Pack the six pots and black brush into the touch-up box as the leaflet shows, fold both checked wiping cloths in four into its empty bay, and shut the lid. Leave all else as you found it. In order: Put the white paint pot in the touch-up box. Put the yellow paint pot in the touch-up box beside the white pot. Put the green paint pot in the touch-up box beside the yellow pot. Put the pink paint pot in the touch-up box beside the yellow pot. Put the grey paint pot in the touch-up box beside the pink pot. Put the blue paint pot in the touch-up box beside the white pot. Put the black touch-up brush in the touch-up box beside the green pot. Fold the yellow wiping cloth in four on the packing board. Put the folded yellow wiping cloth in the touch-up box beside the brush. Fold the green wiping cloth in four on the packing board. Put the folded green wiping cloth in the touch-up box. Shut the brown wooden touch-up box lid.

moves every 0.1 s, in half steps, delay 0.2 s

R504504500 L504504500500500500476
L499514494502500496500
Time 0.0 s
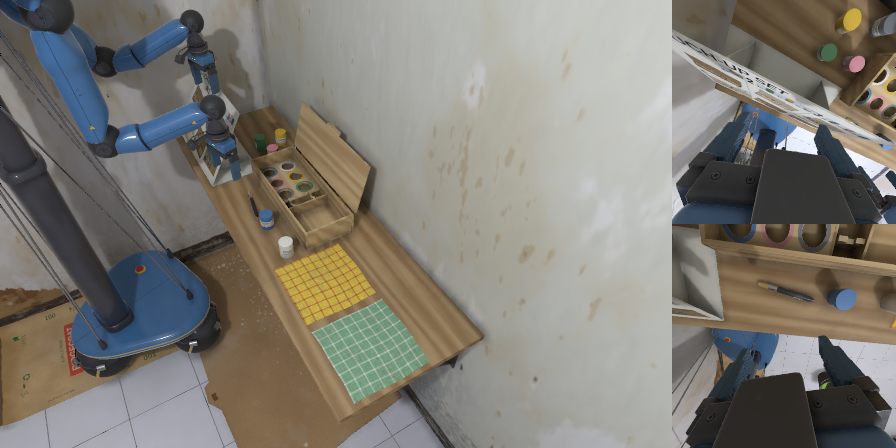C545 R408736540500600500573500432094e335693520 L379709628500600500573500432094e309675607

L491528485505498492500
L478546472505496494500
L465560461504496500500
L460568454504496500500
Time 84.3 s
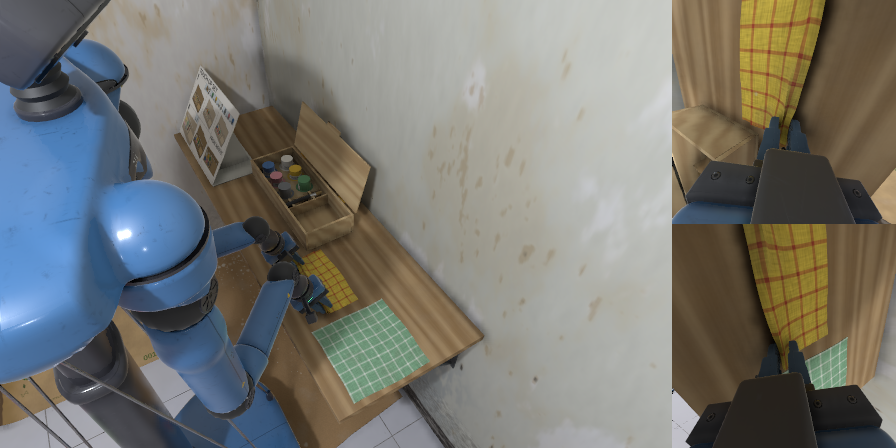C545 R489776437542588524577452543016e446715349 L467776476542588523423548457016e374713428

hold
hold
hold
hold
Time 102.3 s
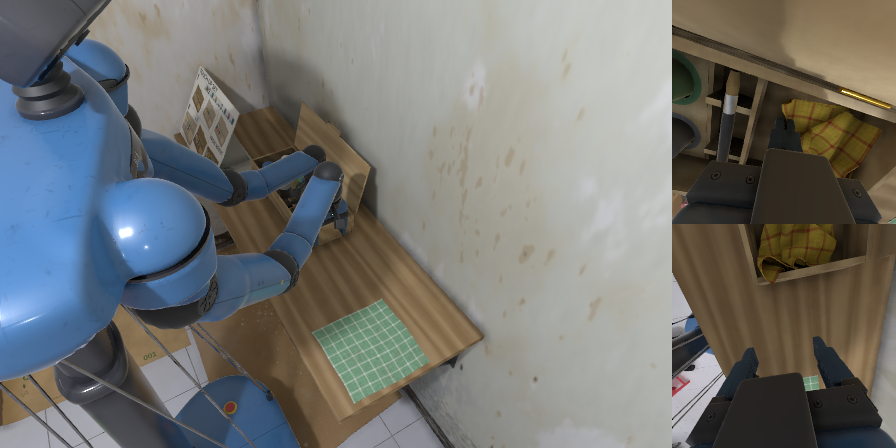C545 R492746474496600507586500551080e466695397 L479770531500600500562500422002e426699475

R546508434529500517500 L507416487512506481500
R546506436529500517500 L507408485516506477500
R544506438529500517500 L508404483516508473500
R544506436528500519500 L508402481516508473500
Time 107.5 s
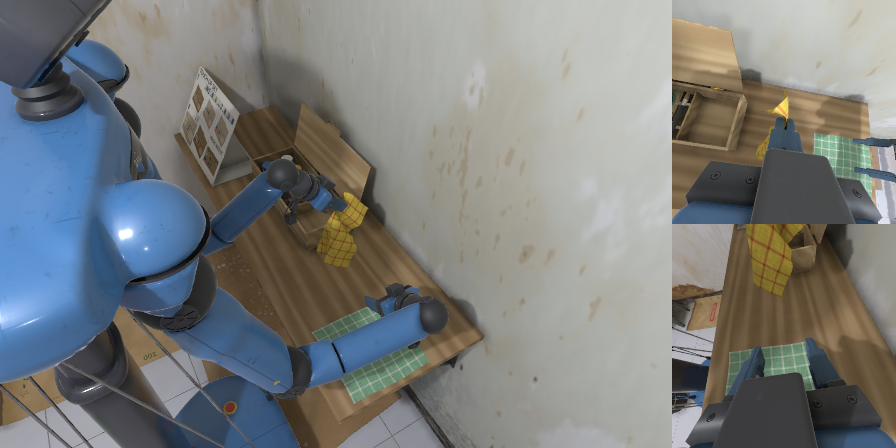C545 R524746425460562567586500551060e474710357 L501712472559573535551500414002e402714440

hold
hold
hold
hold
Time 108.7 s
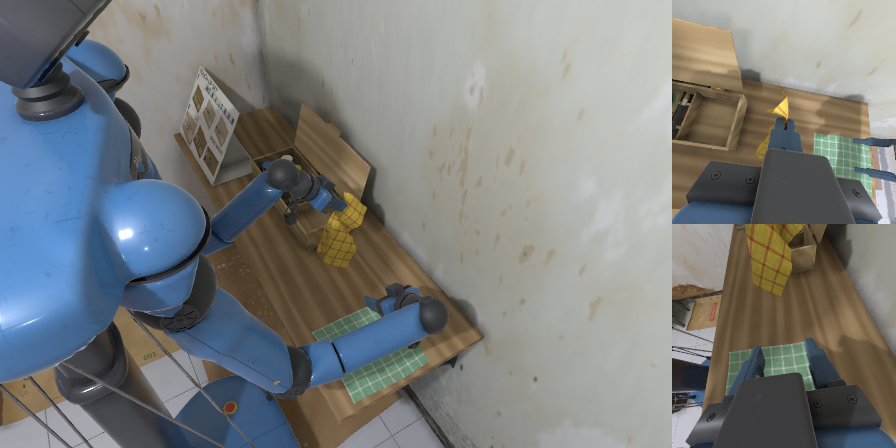C545 R524746425460563567586500551060e473710357 L501712472559573535551500414002e400715439

R480516502477500486500 L453528468
R478518502475500486500 L451530468
R478520502473500486500 L451532468
R480520502473500486500 L456534470
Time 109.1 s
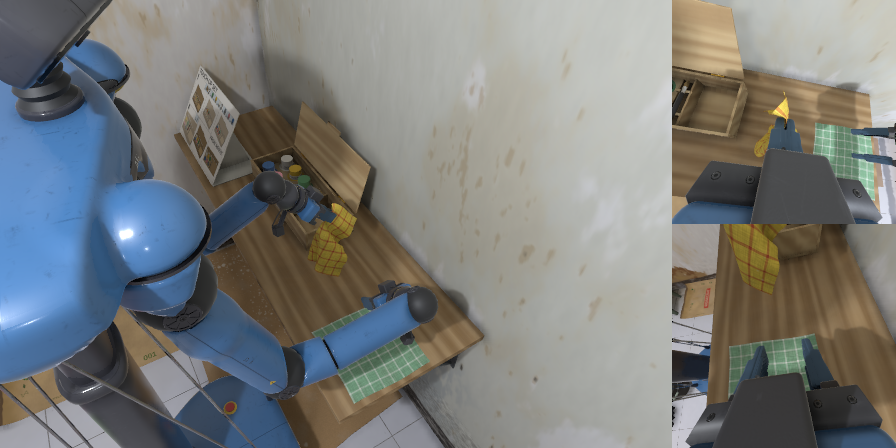C545 R520749425467575557586500551050e468711357 L491717464559573535551500414002e386715436

R480518502477500486500 L466536477
R486514503481500488500 L485538491
R492510503487500493500 L506540505
R496508504492500497500 L521540514
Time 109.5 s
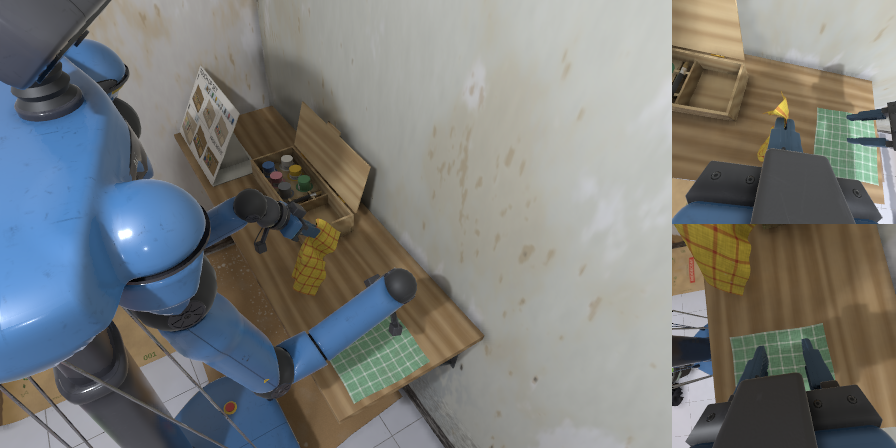C545 R515752425476588542586499551050e464712358 L482724458559573535551500414002e374714436

L530538521
L538536525500500502500
L542534528
L542534528498500502500
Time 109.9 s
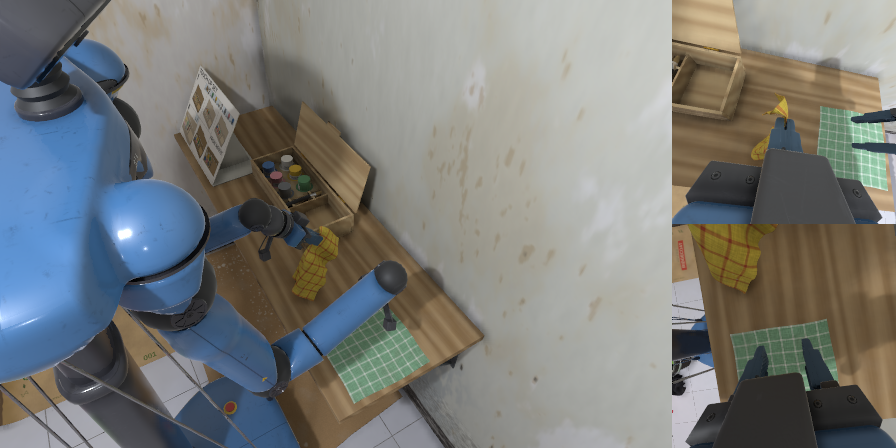C545 R514753425478590537586500551050e464712358 L487732460558573535551500414002e378714436

L544534528498502504500
L546532530
L546532530498500502500
L542532530498500504500
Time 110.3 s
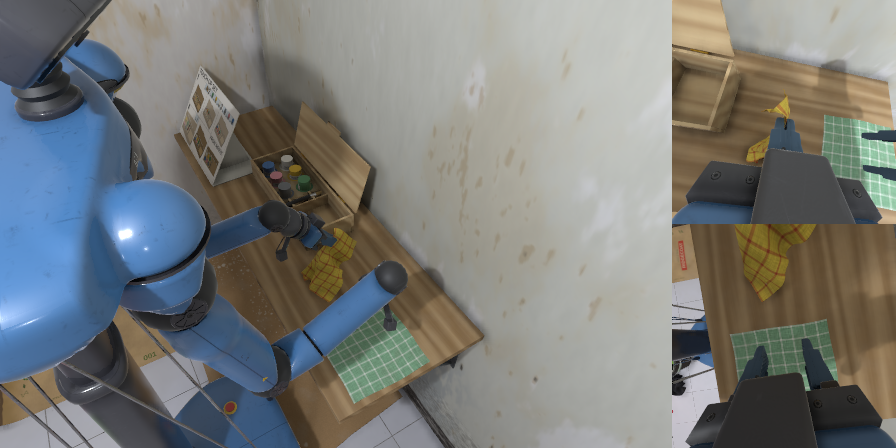C545 R514753425478590537586500551050e464712358 L497739466557575534551500414002e388715437

L540530528498500504500
L540530526495500506500
L540530526495500506500
L538528525497500506500
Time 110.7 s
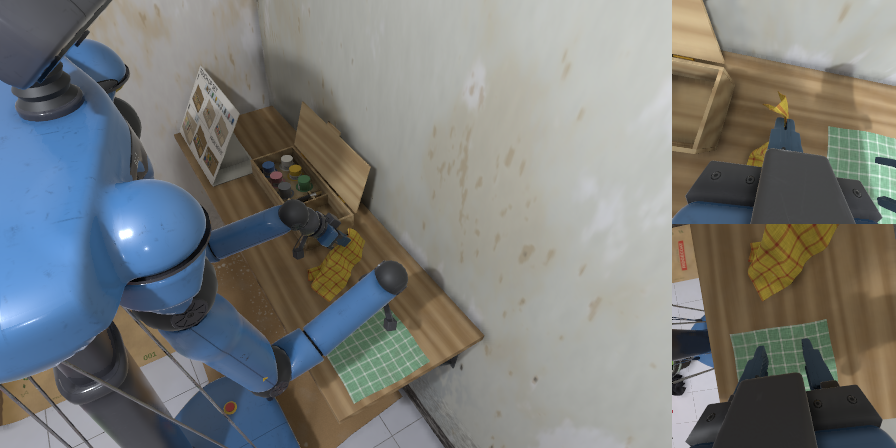C545 R514753425478590537586500551050e464712358 L506745472555577532551500414002e398715439

L532526521498500504500
L519516514
hold
hold
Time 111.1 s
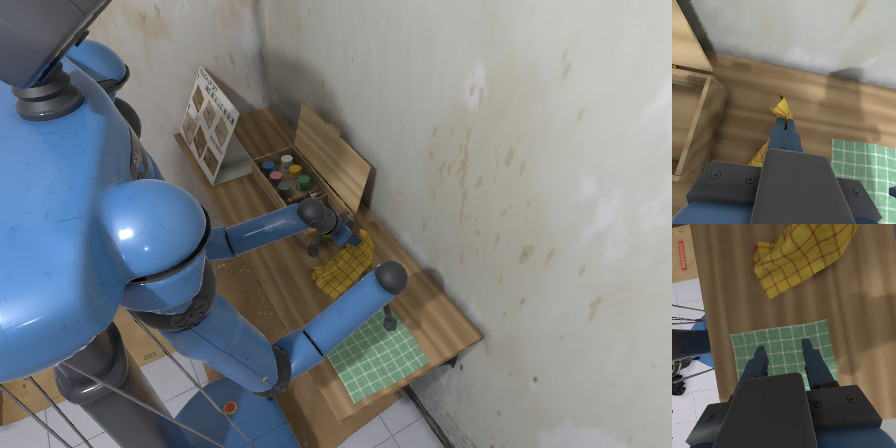C545 R514753425478590537586500551050e464712358 L514750476552580531551500414002e406714441

hold
hold
hold
hold
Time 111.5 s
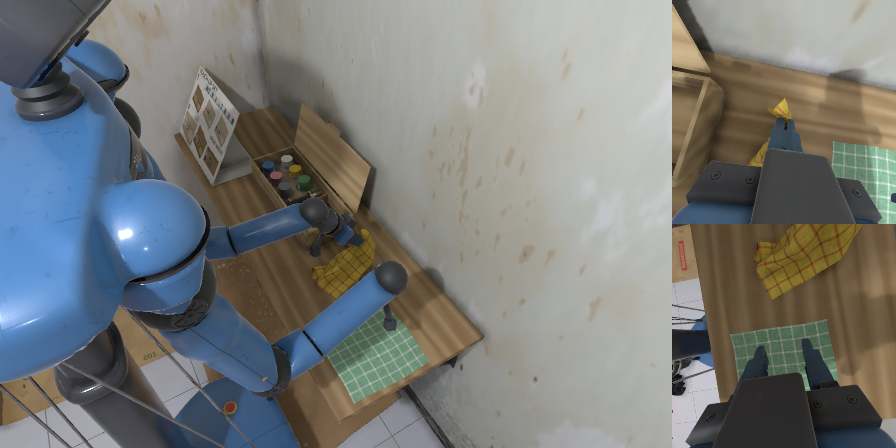C545 R514753425478590537586500551050e464712358 L514750476552579531551500414002e406714441

hold
hold
R513500517506500503500 L501516508498496504500
R525496534511500507500 L501528514495492510500
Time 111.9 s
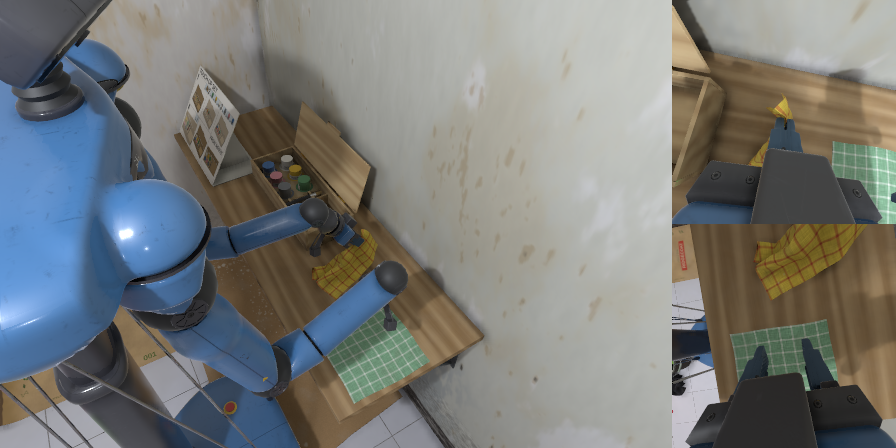C545 R514753425478590537586500551050e464712358 L514750476552579531551500414002e406714441

R538494548515500509500 L500534518493488511500
R543492554517500512500 L498538522493488511500
R538492548515500509500 L496538522493486509500
R529494537513500507500 L492536521491486509500
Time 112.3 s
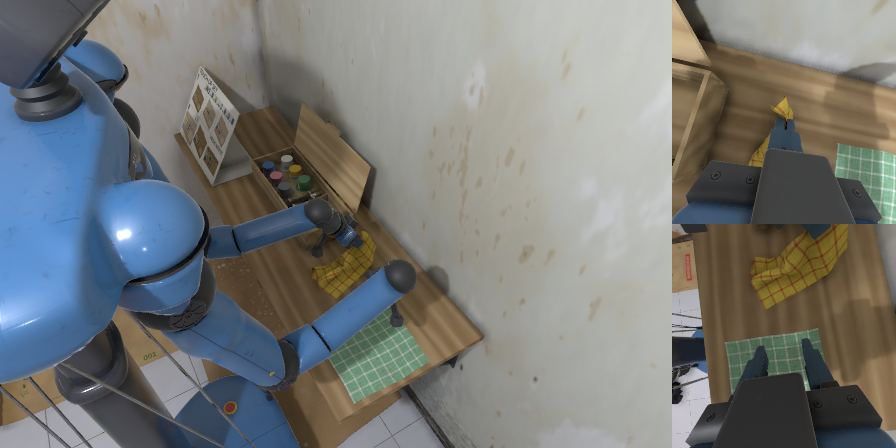C545 R520751432473585546586500551050e472709364 L513756479545584531557500418002e411713443

R514498521 L490534521493486507500
L488532521493484507500
L488530519493486507500
R502504502 L492524517495490506500
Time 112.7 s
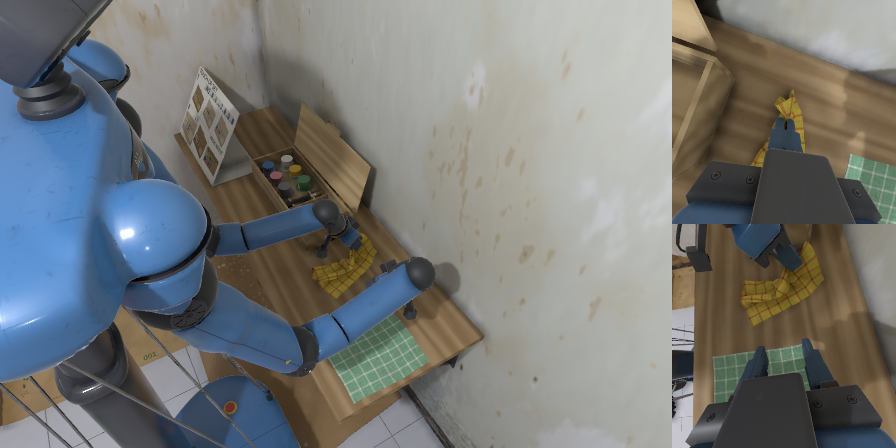C545 R525750439469580552586500551050e477707366 L511763483536588531566500425002e414712445

L495516512498494504500
hold
hold
hold
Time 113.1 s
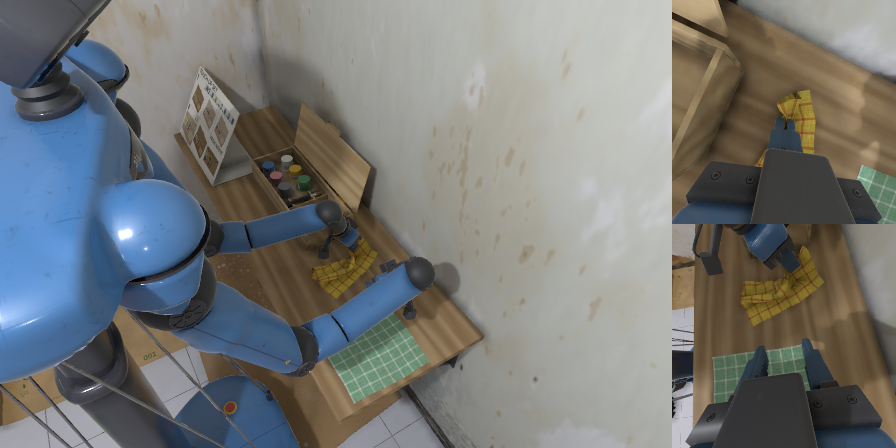C545 R525750438469580552586500551050e477707366 L510767486531590531571500429002e416711446

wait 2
L502504502
hold
L502504502
hold
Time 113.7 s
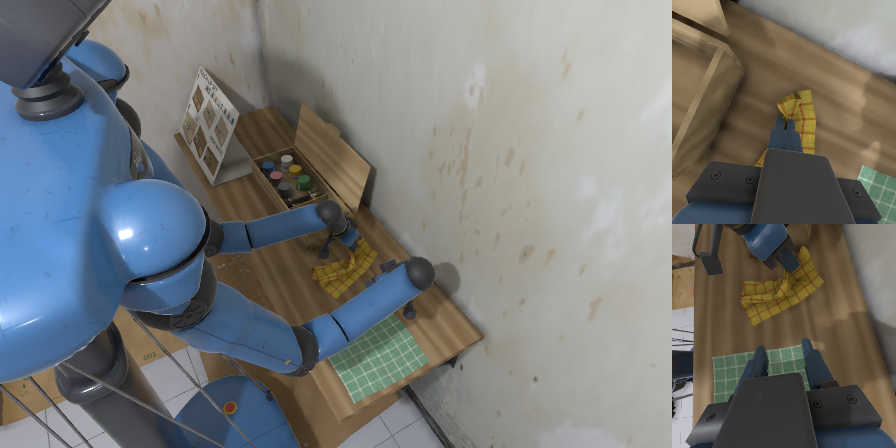C545 R525750438469580552586500551050e477707366 L510766485531590531571500429002e416711445

hold
L493514507496500502500
L485526511493500505500
L483530513493500507500
L483528515493500505516
L483528515493500505500
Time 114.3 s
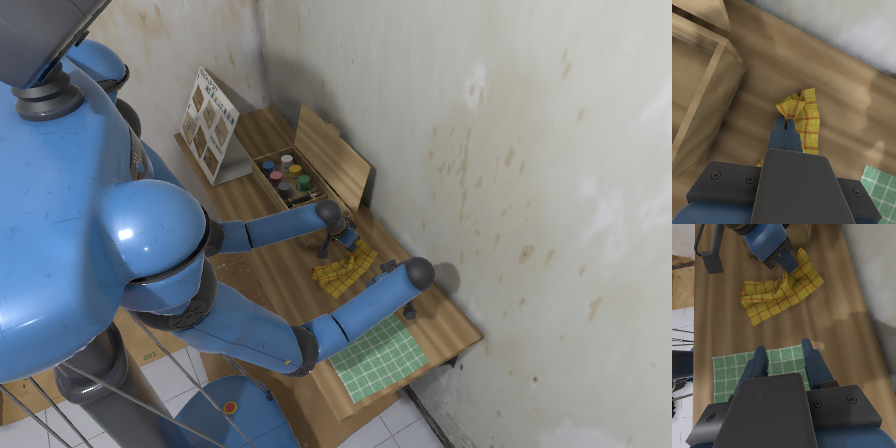C545 R524750438469580552586500551050e477707366 L507770486528592528570500429002e416711446

L485526513495498506500
L491516507498498504500
L498506504498500502522
L498490500
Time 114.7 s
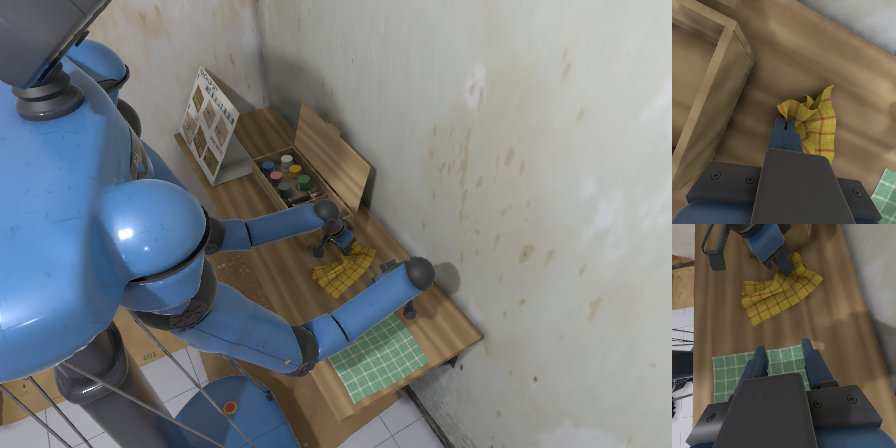C545 R524750438469580552586500551050e477707366 L504774489525594525571500430016e416711447

L494476495
L489462491
L489452489500502500510
L497456492500510502500
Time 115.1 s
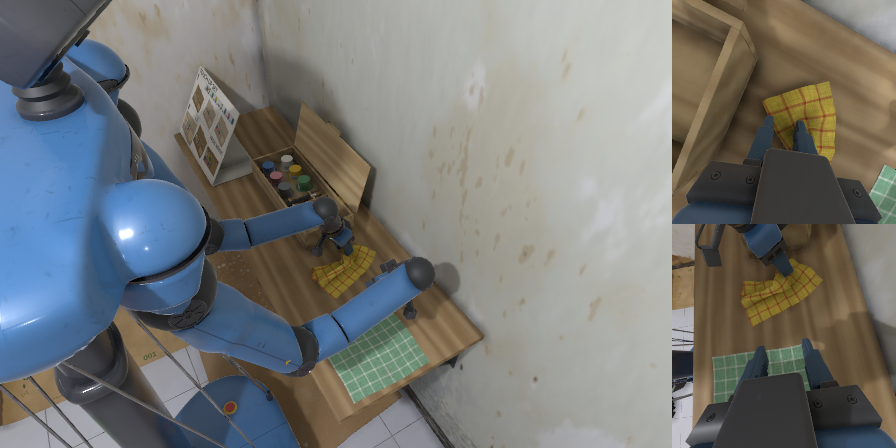C545 R525750438469580552586500551050e477707366 L503770488524594524571500429031e414712446

L505470494500518504500
L512486499499526506500
L518498504499534508500
L520502506499536508500
